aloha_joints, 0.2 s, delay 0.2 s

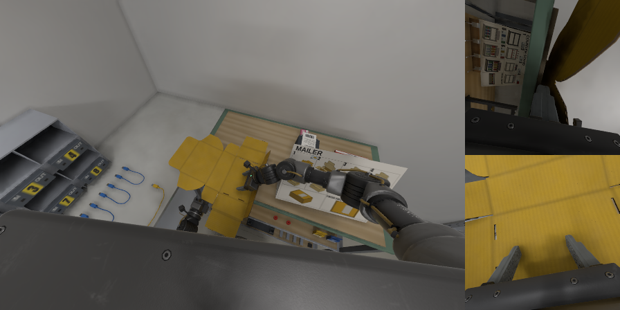R joints 47 20 -89 82 -33 -18 52, 466 0 27, 15 56 -82, 97 -25 0, 80. L joints 1 19 -76 62 66 16 -45, 406 173 13, 97 -25 -1, 1 -1 100, 0. Torso joints 903. Base. Head 7 56. Camera 118 8 787, 56 7 -83, 12 -99 0
[0.014, 0.339, -1.332, 1.075, 1.158, 0.280, -0.791, 0.00, 0.822, 0.354, -1.555, 1.424, -0.571, -0.321, 0.900, 0.73, 0.903, 0.000, 0.000, 0.000, 0.120, 0.978]

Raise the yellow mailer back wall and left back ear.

[0.020, 0.356, -1.339, 1.099, 1.172, 0.317, -0.786, 0.00, 0.815, 0.340, -1.563, 1.387, -0.567, -0.310, 0.887, 0.73, 0.903, 0.000, 0.000, 0.000, 0.118, 0.976]
